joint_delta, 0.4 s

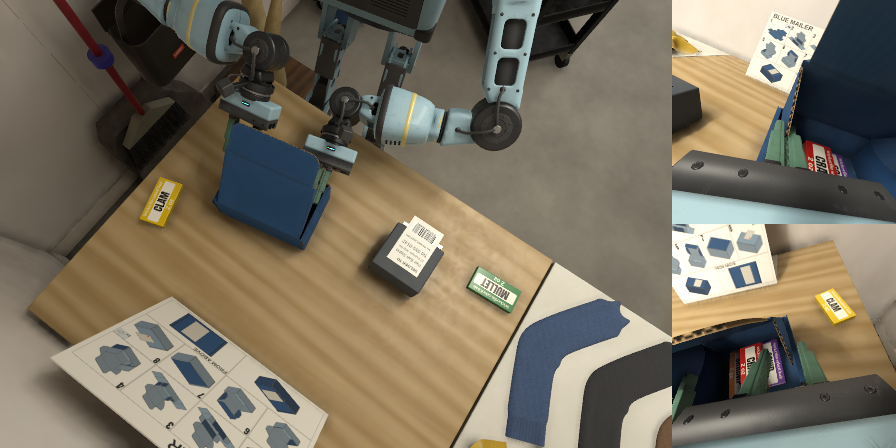R joints 74 32 -84 119 12 -90 90, 502 -105 935, 76 -3 -65, -9 -99 -5, 38. L joints 60 25 -88 105 -33 -84 99, 520 78 901, 97 6 -22, 8 -99 8, 2. Torso joints 481. Base. Camera 803 209 1766, -27 -7 -96, -39 92 4

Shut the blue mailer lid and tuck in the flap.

R551532507576598488412525 L501500500502498499500501 T499
